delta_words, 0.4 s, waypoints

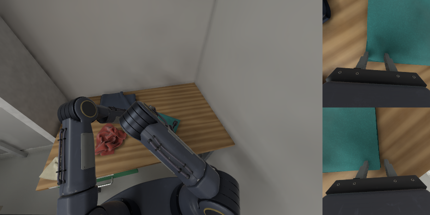R 66 782 401, 14 94 31, 91 0 -41, 45. L -148 781 499, 15 94 31, 91 0 -41, 44. Base. Head -12 48. Camera 1602, 0 74 67, 100 0 0

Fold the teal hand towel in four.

R right 4 up 46 away 2 tipnear 6 ccw 3 tipleft 2 open 6 L left 1 up 47 tipnear 3 ccw 2 tipleft 1 open 5 B500500500 E500501
